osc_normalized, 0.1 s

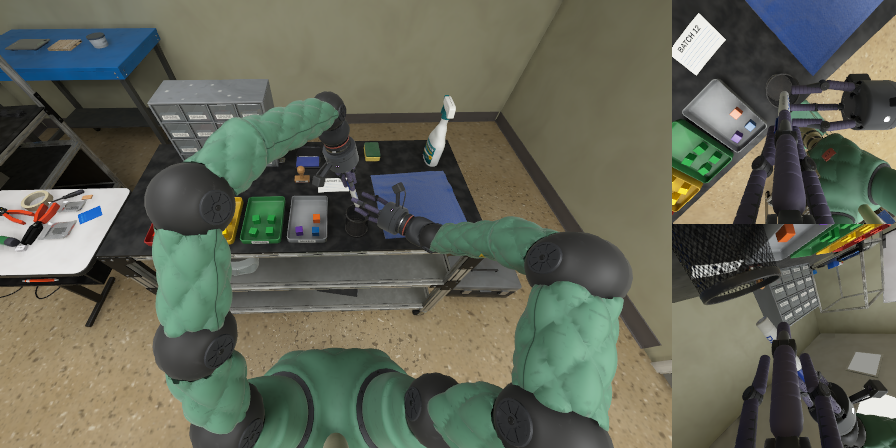R 558 -89 177, 66 74 -16, -75 63 -20, 46. L 574 -58 242, 6 -25 -97, -25 -94 23, 17. Camera 48 -3 790, 57 -1 -82, -3 -100 0

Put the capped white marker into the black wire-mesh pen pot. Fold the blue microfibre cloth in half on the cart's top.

[-0.033, -0.080, -0.021, -0.055, -0.006, -0.001, 0.10, 0.000, 0.013, -0.002, 0.000, 0.000, 0.000, 1.00]
